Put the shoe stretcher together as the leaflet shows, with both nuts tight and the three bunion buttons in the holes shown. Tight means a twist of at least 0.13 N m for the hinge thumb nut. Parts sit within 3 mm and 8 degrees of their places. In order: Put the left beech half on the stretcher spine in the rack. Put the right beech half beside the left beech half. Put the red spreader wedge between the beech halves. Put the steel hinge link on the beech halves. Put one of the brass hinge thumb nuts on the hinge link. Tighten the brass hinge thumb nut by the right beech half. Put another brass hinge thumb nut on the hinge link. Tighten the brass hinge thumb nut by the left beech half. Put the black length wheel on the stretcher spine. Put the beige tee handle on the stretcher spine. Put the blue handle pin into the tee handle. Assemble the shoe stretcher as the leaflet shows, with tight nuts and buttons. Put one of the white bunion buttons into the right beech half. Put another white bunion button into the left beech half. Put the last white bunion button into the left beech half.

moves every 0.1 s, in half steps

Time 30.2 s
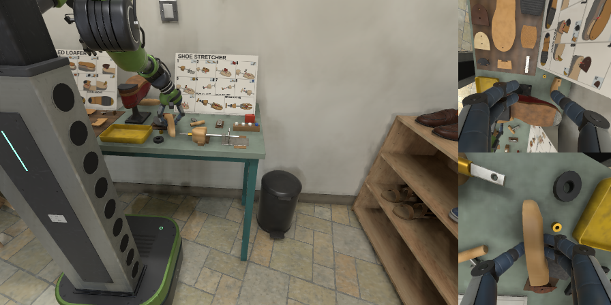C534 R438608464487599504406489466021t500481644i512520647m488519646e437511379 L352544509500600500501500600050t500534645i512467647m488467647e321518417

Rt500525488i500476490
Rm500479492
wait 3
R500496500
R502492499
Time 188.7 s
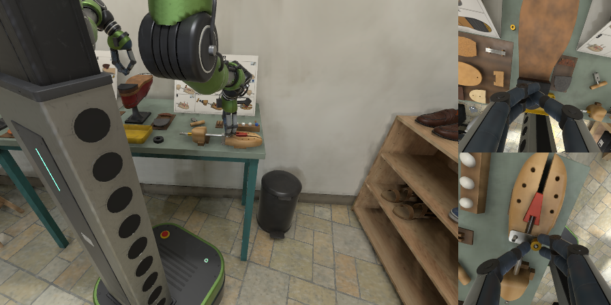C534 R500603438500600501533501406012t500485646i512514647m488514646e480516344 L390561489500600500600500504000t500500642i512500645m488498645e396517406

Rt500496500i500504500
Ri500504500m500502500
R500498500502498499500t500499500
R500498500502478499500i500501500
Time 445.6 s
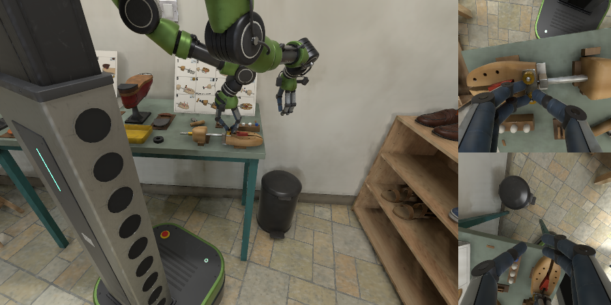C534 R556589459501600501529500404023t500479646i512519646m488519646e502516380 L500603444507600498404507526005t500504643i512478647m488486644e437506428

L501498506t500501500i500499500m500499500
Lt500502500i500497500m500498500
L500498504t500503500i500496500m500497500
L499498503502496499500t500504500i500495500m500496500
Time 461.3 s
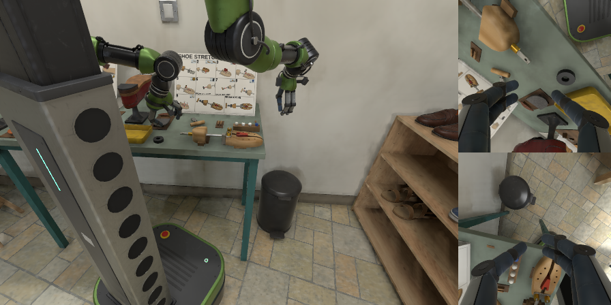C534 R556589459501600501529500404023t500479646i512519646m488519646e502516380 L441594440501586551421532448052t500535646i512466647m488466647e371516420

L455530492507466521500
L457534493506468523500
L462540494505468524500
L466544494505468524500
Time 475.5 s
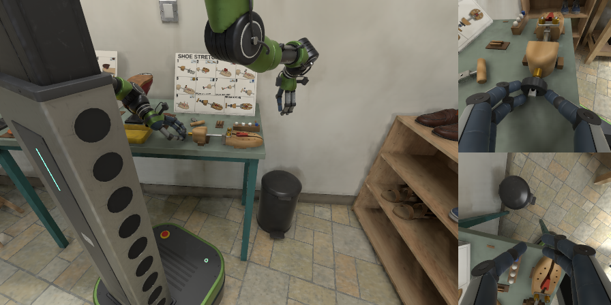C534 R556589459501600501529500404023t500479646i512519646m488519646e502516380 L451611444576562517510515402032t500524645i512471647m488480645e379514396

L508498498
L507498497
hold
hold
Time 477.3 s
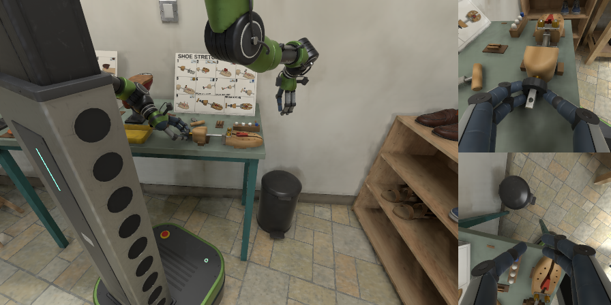C534 R556589459501600501529500404023t500479646i512519646m488519646e502516380 L455611443576562517510515402027t500522645i512475646m488480645e378515398

L504498498
L504498498
L505498497
hold
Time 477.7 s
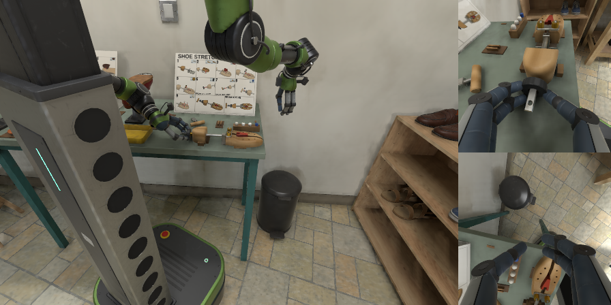C534 R556589459501600501529500404023t500479646i512519646m488519646e502516380 L456611443576562517510515402027t500522645i512475646m488481645e377515399

L504498498
L504498498i500506499
L505500497t500497499
L505500497i500505499m500499500
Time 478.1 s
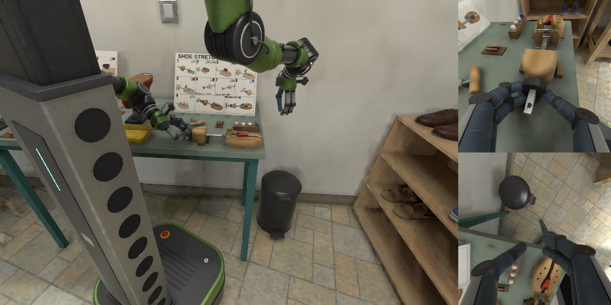C534 R556589459501600501529500404023t500479646i512519646m488519646e502516380 L457611443576562517510515402026t500521645i512475647m488481645e377515399

L505500497i500506499
L505498497t500498499i500505499
Lt500498500
L504498498
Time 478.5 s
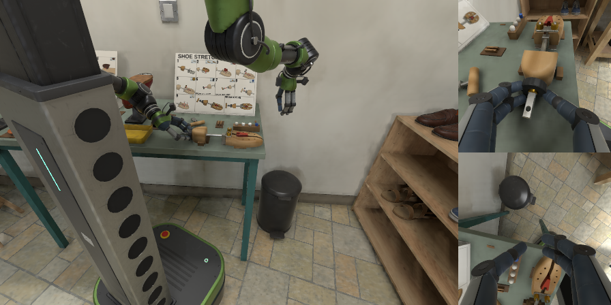C534 R556589459501600501529500404023t500479646i512519646m488519646e502516380 L458611443576563517510515402027t500521645i512475647m488480645e377515400

L504500500i500506499
L504500500t500497499
L504500498m500501500
Lt500496499i500506499
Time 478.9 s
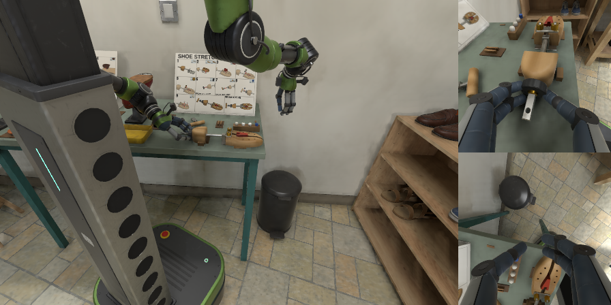C534 R556589459501600501529500404023t500479646i512519646m488519646e502516380 L459611443576562517510515402026t500521645i512475647m488480645e377515401

hold
Lt500498500i500505499m500499501
hold
hold
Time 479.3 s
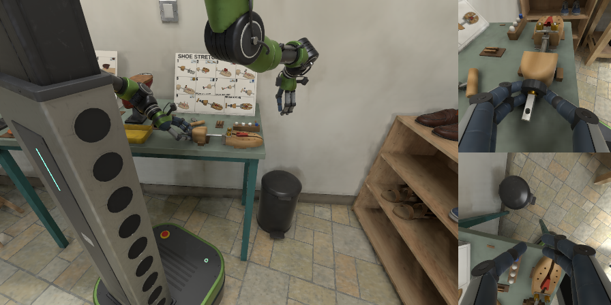C534 R556589459501600501529500404023t500479646i512519646m488519646e502516380 L459611443576562517510515402027t500521645i512475647m488479646e377515401

hold
L497500499m500501500
hold
L496500500i500504499m500500499
Lt500499499m500499500
Li500503499
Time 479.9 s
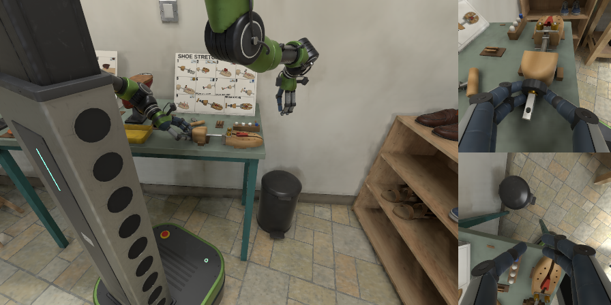C534 R556589459501600501529500404023t500479646i512519646m488519646e502516380 L458611443576562517509515402027t500522646i512475647m488480646e377515401

hold
Lt500497499i500504499
hold
Li500505499m500501499
L497498499m500501500
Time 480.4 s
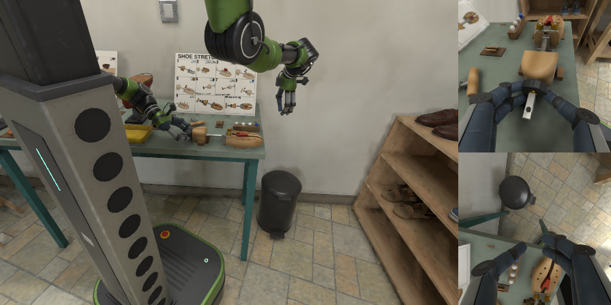C534 R556589459501600501529500404023t500479646i512519646m488519646e502516380 L458611443576562517509515402027t500522645i512475647m488479646e377515401

hold
hold
L497500499
hold
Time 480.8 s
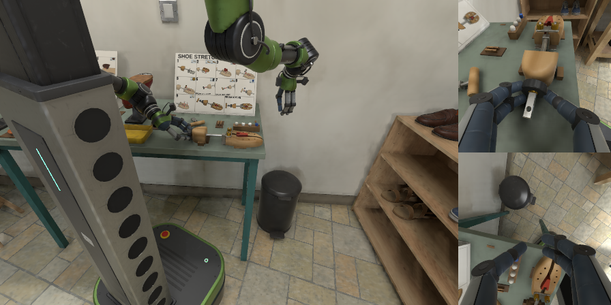C534 R556589459501600501529500404023t500479646i512519646m488519646e502516380 L458611443576562517510515402027t500522645i512475647m488480646e377515400

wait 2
Lt500499500i500502500
Lt500499500i500500501
Lt500502500i500498500m500498500
Lt500503500i500497500m500497500
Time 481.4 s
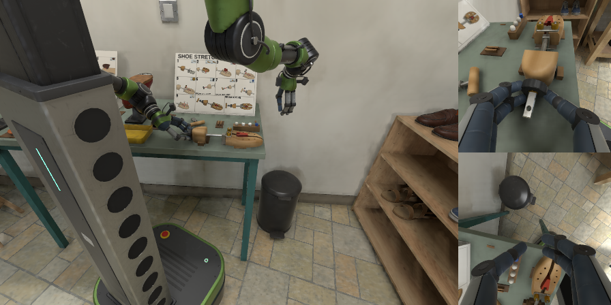C534 R556589459501600501529500404023t500479646i512519646m488519646e502516380 L458611443576562517509515402028t500522645i512474647m488480646e377515400

Lt500505500i500496499m500495500
Lt500509500i500492499m500490500
Lt500510500m500489500
Li500495500
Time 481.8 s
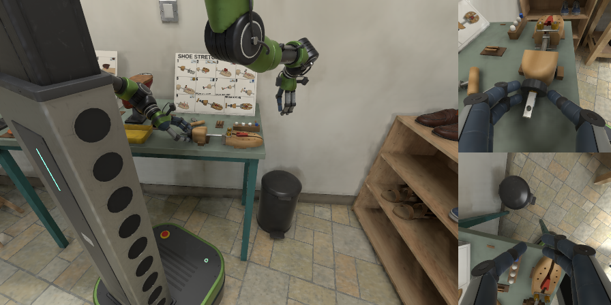C534 R556589459501600501529500404023t500479646i512519646m488519646e502516380 L458612443576562517510515402044t500531645i512468646m488471646e377515400

hold
hold
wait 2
L497494499
L493488499
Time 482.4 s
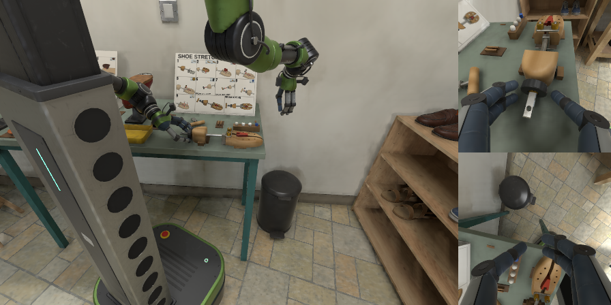C534 R556589459501600501529500404023t500479646i512519646m488519646e502516380 L458611443576562517510515402051t500535645i512466646m488467646e377515400

L488480497
L480476496
L477468498
L474462497
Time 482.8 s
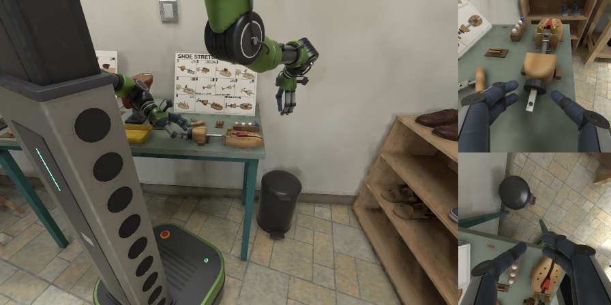C534 R556589459501600501529500404023t500479646i512519646m488519646e502516380 L455607443576562517509515402051t500535645i512466646m488467646e376514396

L479468499
L487480500
L496492500
hold
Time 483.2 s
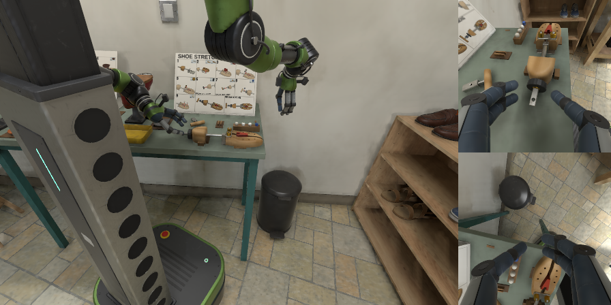C534 R556589459501600501529500404023t500479646i512519646m488519646e502516380 L453603443576562517510515402051t500535645i512466646m488467646e376512392

hold
hold
L497494499498494501500t500496500i500505500m500504500
L499490503494488501500
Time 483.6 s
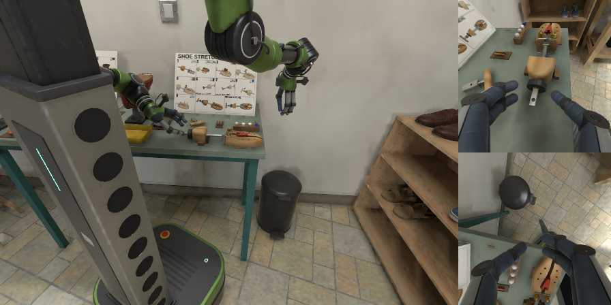C534 R556589459501600501529500404023t500479646i512519646m488519646e502516380 L453603443576563517510515402050t500534645i512467647m488467646e375512391

L501484506490480502500t500495500i500505500m500504500
L502480510489474505500t500496500i500505500m500504500
L504478514485468507500t500499500i500501500m500501500
L503476516484464508500t500497500i500503500m500503500
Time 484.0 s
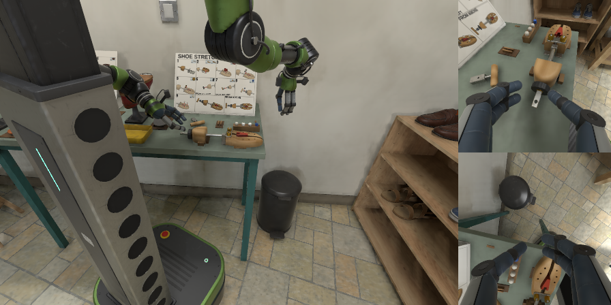C534 R556589459501600501529500404023t500479646i512519646m488519646e502516380 L453600445571566524524508403040t500529645i512472647m488471646e372511389

L502480519483462506500
L502482519483462506500t500496500i500503500
L504484522483462506500t500499500i500501500
L504486522484462508500t500496499i500504499m500503500
